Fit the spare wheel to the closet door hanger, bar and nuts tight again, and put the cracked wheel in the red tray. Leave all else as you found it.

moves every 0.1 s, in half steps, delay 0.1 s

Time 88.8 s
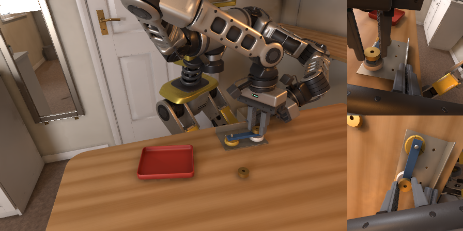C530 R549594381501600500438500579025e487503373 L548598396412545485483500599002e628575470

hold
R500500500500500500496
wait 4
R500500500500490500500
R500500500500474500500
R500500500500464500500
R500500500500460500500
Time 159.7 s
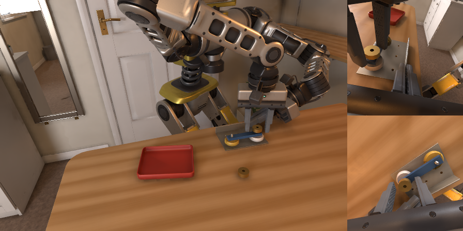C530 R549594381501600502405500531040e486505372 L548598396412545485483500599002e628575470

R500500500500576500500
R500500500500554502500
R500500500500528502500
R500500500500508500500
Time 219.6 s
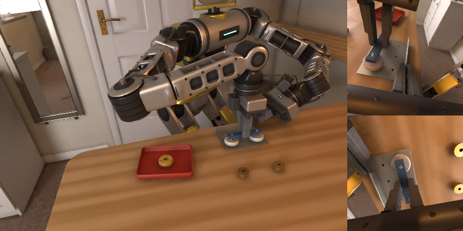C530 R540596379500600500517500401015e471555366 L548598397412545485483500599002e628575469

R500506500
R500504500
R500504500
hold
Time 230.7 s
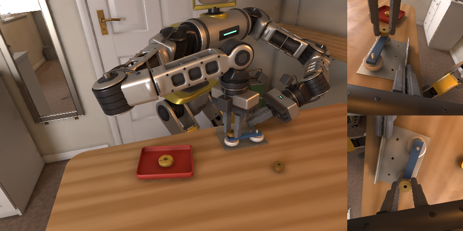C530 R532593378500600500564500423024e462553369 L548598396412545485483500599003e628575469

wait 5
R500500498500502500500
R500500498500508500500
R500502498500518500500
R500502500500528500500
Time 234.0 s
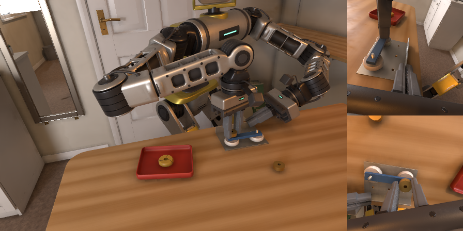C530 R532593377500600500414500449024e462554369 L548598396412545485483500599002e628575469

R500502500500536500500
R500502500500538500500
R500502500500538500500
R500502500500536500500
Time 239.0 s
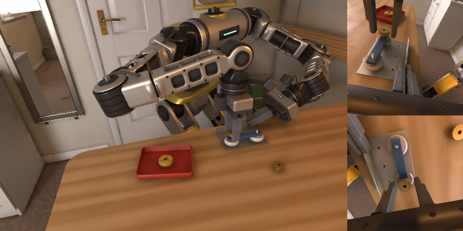C530 R532594378500600500528500404036e462554369 L548598396412545485483500599002e628575469

R500500500500450500500
R500500500500474500500
hold
hold
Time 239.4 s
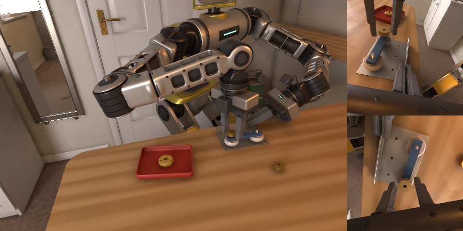C530 R532594378500600500564499423036e462554369 L548598396412545485483500599002e628575469

R500500500500500502496
hold
R500500500500500500496
hold
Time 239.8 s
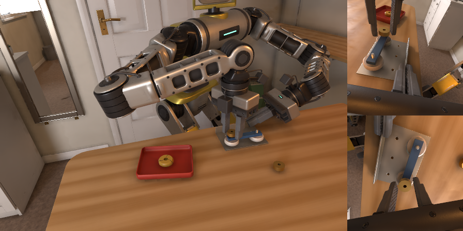C530 R532594378499600500564500423032e462555369 L548598396412545485483500599002e628575469

R500500500500500500496
hold
R500500500500500500496
hold
R500500500500500500496
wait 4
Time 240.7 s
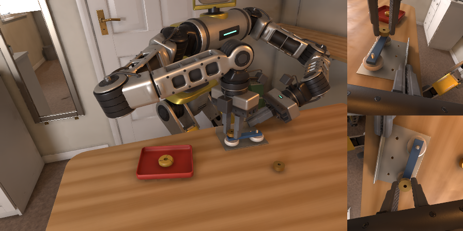C530 R532594378500600500564500423025e462555369 L548598396412545485483500599002e628575469

R500500500500508500500
R500500500500520500500
R500500500500528500500
R500500500500530500500
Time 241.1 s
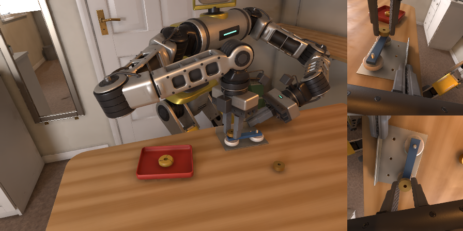C530 R532594378499600500556500417025e462555369 L548598396412545485483500599002e628575469

R500500500500530500500
R500500500500530498500
R500500500500530498500
R500500500500530500500
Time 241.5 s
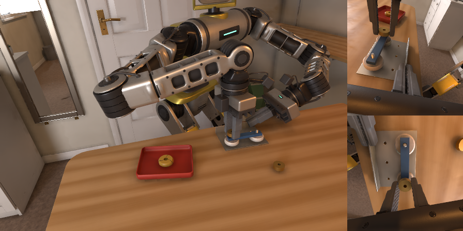C530 R532594378500600500535500406025e462555369 L548598396412545485483500599002e628575469

R500500500500530500500
R500500500500530500500
R500500500500530500500
R500500500500530500500
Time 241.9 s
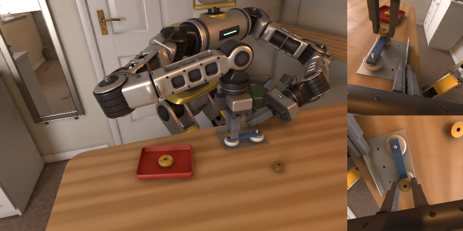C530 R532594378500600500513500401025e462555369 L548598396412545485483500599002e628575469

R500500500500530500500
R500500500500528500500
R500500500500528500500
R500500500500530500500
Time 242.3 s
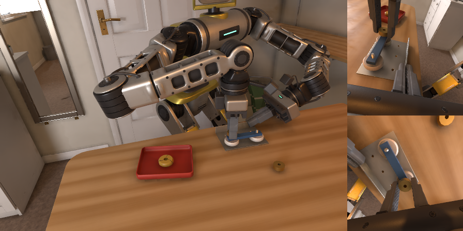C530 R532594378500600500490500401025e462555369 L548598396412545485483500599003e628575469

R500500500500530500500
R500500500500530500500
R500500500500524500500
hold
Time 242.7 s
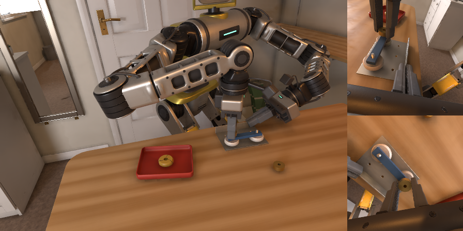C530 R532594378500600500466500406025e462555369 L548598396412545485483500599002e628575469

hold
R500500500500504500500
R500500500500530500500
R500500500500560500500
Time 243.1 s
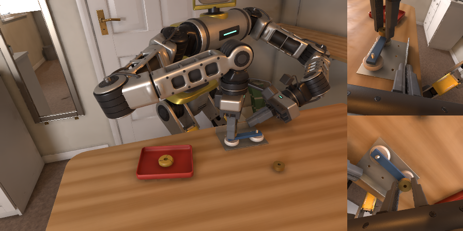C530 R532594378500600500461500408025e462555369 L548598396412545485483500599003e628575469

R500500500500570500500
R500500500500572500500
R500500500500572500500
R500500500500572500500
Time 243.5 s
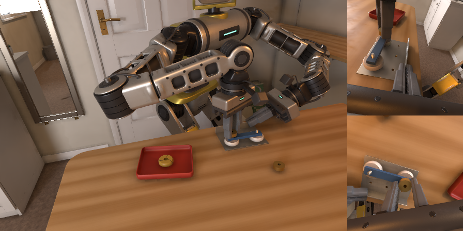C530 R532594378500600500419500441025e462555369 L548598396412545485483500599002e628575469

R500500500500572500500
R500500500500574500500
R500500500500574500500
R500500500500572500500
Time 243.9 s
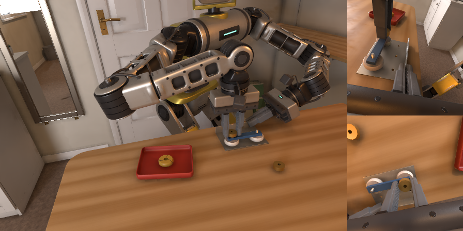C530 R532594378500600500400500493025e462556369 L548598396412545485483500599002e628575469

R500500500500572500500
R500500500500572500500
R500500500500572500500
R500500500500572500500
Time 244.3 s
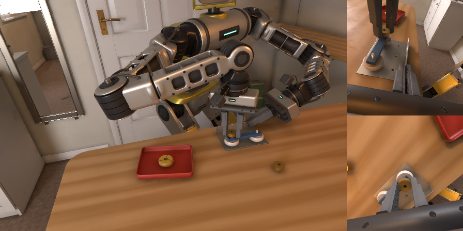C530 R532594378500600500415500552025e462556369 L548598396412545485483500599002e628575469

R500500500500568500500
R500500500500542500500
hold
hold
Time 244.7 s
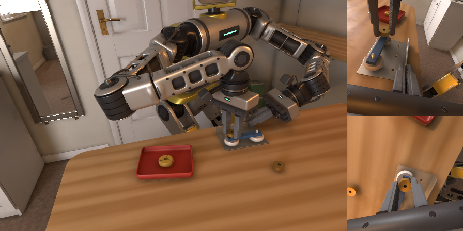C530 R532594378500600500436500577025e462556369 L548598396412545485483500599002e628575469

R500500500500500500514
hold
hold
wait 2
R500500500500472500500
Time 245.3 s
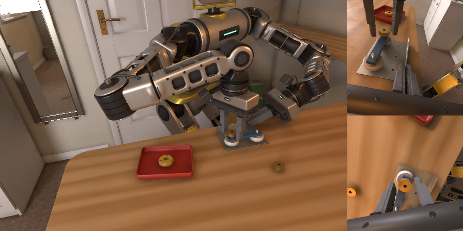C530 R532594378500600500436500577039e462556369 L548598396412545485483500599002e628575469

R500500500500426500500
R500500500500394500500
R500500500500384500500
R500500500500384500500
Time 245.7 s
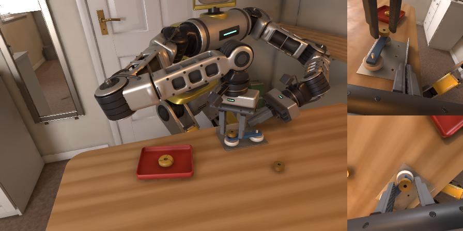C530 R532594378500600500408500538039e462556369 L548598396412545485483500599002e628575469

R500500500500384500500
R500500500500382500500
R500500500500382500500
R500500500500384500500
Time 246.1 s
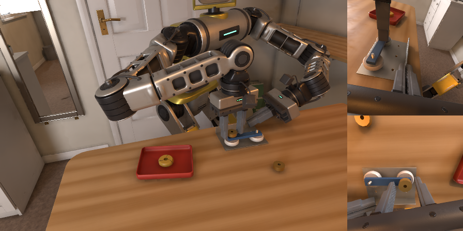C530 R532594378500600500413500451039e463556369 L548598396412545485483500599002e628575469

R498500500500384500500
R500500500500382500500
R500500500500382500500
R500500500500384500500
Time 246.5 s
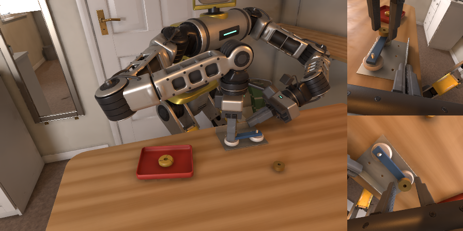C530 R532594378500600500483500401039e462557369 L548598396412545485483500599002e628575469

R500500500500384500500
R500500500500410500500
R500500500500458500500
R500500500500490500500
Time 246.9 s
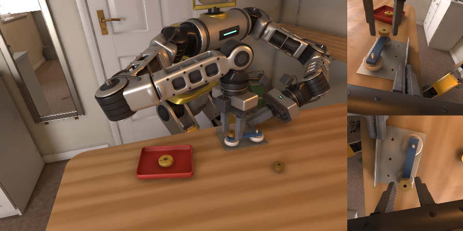C530 R532594378500600499560500420039e462557369 L548598396412545485483500599002e628575469

hold
hold
hold
R500500500500500500496
hold
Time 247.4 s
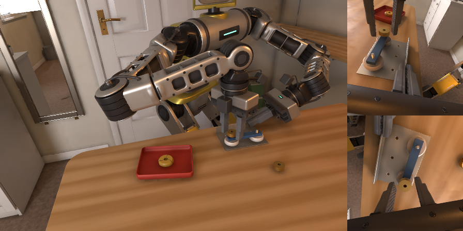C530 R532594378500600499564500423038e462557369 L548598396412545485483500599002e628575469

R500500500500500500496
hold
R500500500500500500496
hold
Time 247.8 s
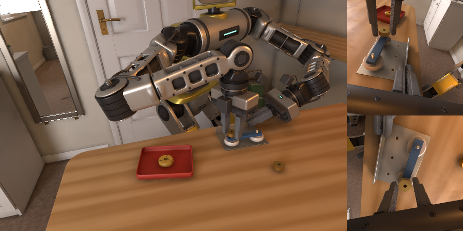C530 R532594378500600499564500423027e462557369 L548598396412545485483500599002e628575469

R500500500500500500496
hold
R500500500500500500496
hold
R500500500500500500496
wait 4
R500500502500518500500
R500500502500550500500
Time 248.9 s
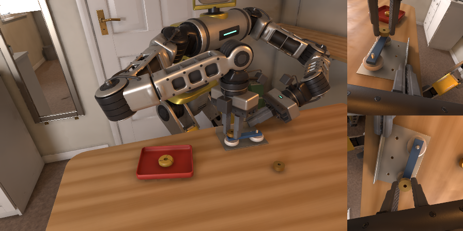C530 R532594378500600499564500423025e462557369 L548598396412545485483500599003e628575469

R500500500500570500500
R500500500500576500500
R500500500500578500500
R502500500500578500500
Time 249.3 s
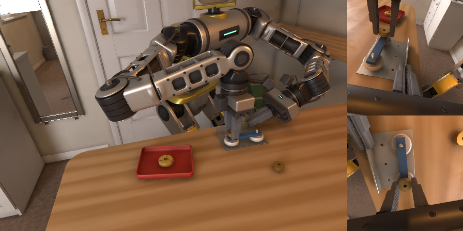C530 R532594378500600500515500401025e463557369 L548598396412545485484500599003e628575469

R502500500500578500500
R502500500500578500500
R500500500500578500500
R500500500500578500500
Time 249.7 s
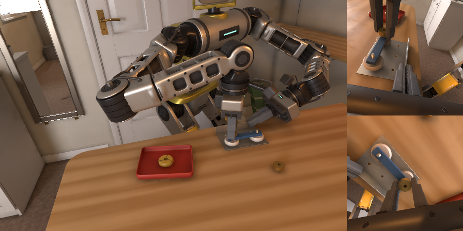C530 R532594378499600500463500407025e463558369 L548598396412545485483500599003e628575469

R500500500500578500500
R500500500500578500500
R500500500500578500500
R500500500500576500500
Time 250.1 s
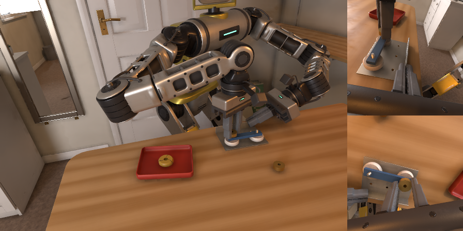C530 R532594378499600500417500444025e463558369 L548598396412545485483500599002e628575469

R500500500500576500500
R500500500498578500500
R500500500498578500500
R500500500500578500500
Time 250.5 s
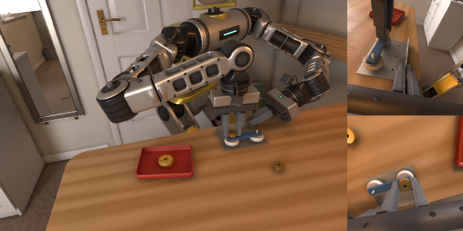C530 R532594378500600500400500500025e463558369 L548598396412545485483500599002e628575469

R500500500500578500500
R500500500500578500500
R500500500500578500500
R500500500500560500500
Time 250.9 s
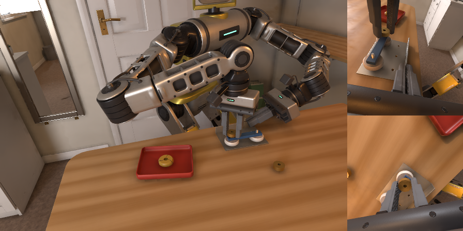C530 R532594378500600500418500557025e463558369 L548598396412545485483500599002e628575469

R500500500500528500500
hold
hold
R500500500500500500515
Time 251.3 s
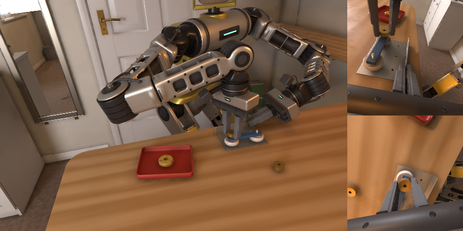C530 R532594378500600500436500577025e463559369 L548598396412545485483500599002e628575469

R500500500500500500514
hold
hold
hold
R500500500500474500500
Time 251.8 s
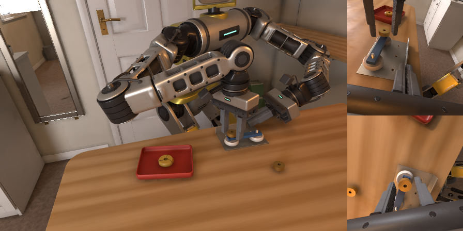C530 R532594378500600500436500577039e463559369 L548598396412545485483500599002e628575469

R500500500500426500500
R500500500500394500500
R500500500500384500500
R500500500500382500500
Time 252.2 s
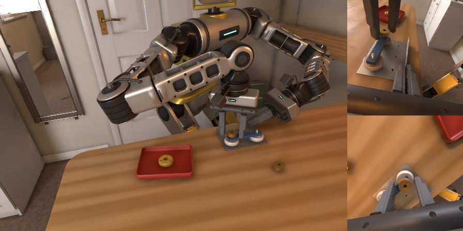C530 R532594378500600500404500528039e463559369 L548598396412545485483500599002e628575469

R500500500500382500500
R500500500500384500500
R500500500500384500500
R500500498500382500500
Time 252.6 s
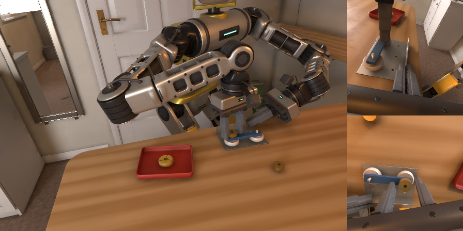C530 R532594378499600500418500443039e463559369 L548598396412545485483500599002e628575469

R500500500500382500500
R500500500500384500500
R500500500500384500500
R498500500500384500500
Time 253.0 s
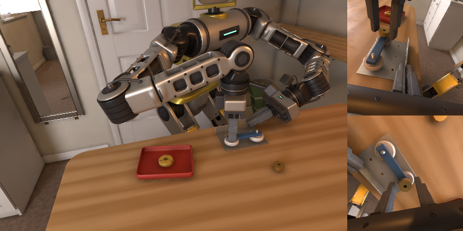C530 R532594378500600500494499400039e463559369 L548598396412545485483500599002e628575469

R500500500500382500500
R500500500500410500500
R500500498500458500500
hold
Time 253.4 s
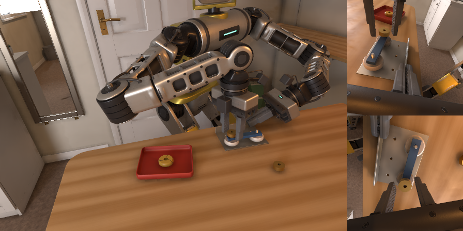C530 R532594378500600499563499422039e463558369 L548598396412545485483500599002e628575469

R500500500
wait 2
R500500500500500500496
hold
R500500500500500500496
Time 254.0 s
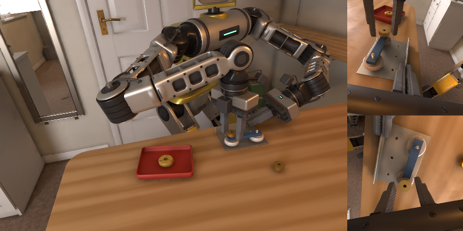C530 R532594378500600499564499423037e463558369 L548598396412545485483500599002e628575469

R500500500500500500496
R500500500500500500496
R500500500500500500496
R500500500500500500496
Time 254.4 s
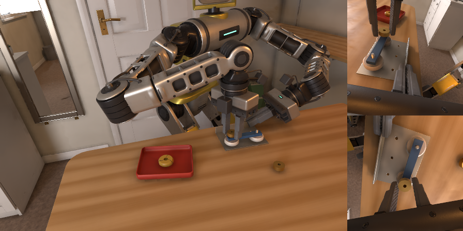C530 R532594378500600499564499423029e463558369 L548598396412545485483500599002e628575469

R500500500500500500496
hold
R500500500500500500496
hold
R500500500500500500505
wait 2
R500500500500518500500
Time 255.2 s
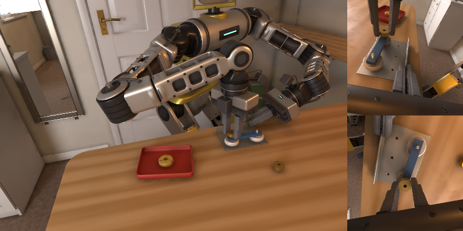C530 R532594378500600499564499423025e463558369 L548598396412545485483500599003e628575469

R500500500500550500500
R500500500500570500500
R500500500500576500500
R500500500500578500500
